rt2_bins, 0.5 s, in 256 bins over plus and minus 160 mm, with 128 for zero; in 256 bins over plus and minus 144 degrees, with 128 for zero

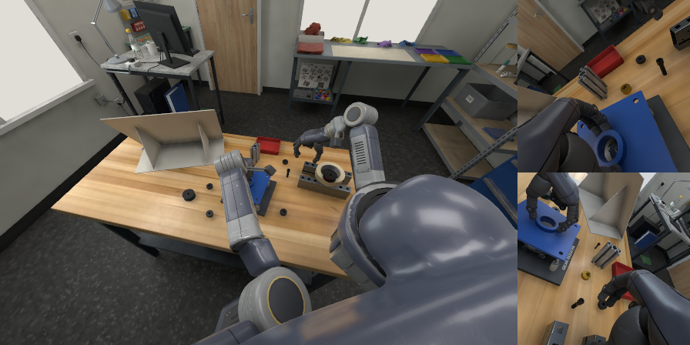R 436 -446 950, -1 0 -100, 88 47 -1, 54, tips 15 12 124, 24 81 125, 6 81 126, -10 40 66, -21 40 59. L 484 -211 898, 0 0 -100, -80 60 0, 45, tips 15 -16 124, 25 -75 125, 6 -76 125, -10 -43 56, -22 -42 51. Base. Head -30 50. Camera 100 -42 1437, 56 -32 -76, -50 -87 0

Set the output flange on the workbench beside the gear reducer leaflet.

0 140 189 117 128 128 119 113 128 128 128 128 128 128 128 128 128 128 128 128 128 128 128 159 186 127 128 128 130 176 128 128 128 128 128 128 128 128 128 128 128 128 128 128 128 128 128 128 128 128
